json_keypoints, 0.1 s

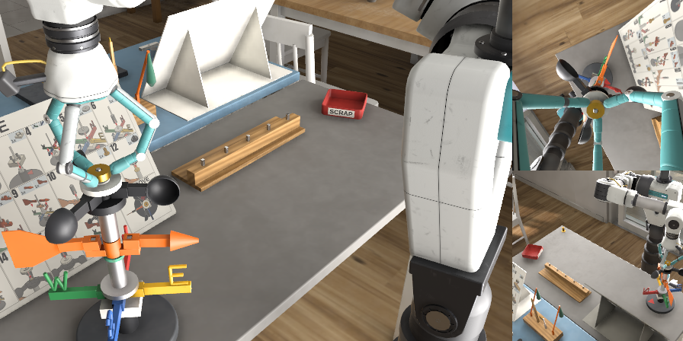R 437 215 1021, 0 0 -100, 45 -89 0, 27, tips 0 -21 167, 16 9 167, -17 10 167. Base. Camera -71 625 1462, 45 -70 -55, -84 -54 0
{"arm": {"points": [436.7, 214.7, 1140.9, 426.2, 235.5, 1020.9, 447.4, 193.7, 1020.9], "thumb": [0.0, -21.0, 167.5], "index": [15.9, 9.2, 166.9], "middle": [-17.1, 10.3, 167.0]}, "base": [0.0, 0.0, 0.000]}

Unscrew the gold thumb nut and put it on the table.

{"arm": {"points": [437.0, 213.9, 1140.0, 430.6, 226.5, 1020.0, 443.3, 201.4, 1019.9], "thumb": [0.0, -7.6, 159.0], "index": [3.9, 1.9, 158.3], "middle": [-4.3, 2.1, 158.5]}, "base": [0.0, -0.1, 0.000]}
